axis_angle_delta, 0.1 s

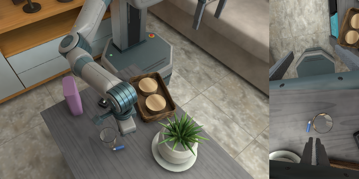R 637 -577 108, -8 2 -100, -97 24 8, 10. L 519 -51 333, 0 0 -100, 0 -100 0, 128. Camera 944 -759 836, -48 37 -79, 60 80 1

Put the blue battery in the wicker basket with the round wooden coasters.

right position: 1.7 -0.5 -1.5; rotation: -0.62 -0.50 -0.60 2.5; gripper: 2.2
left rotation: -0.65 -0.76 -0.05 0.1
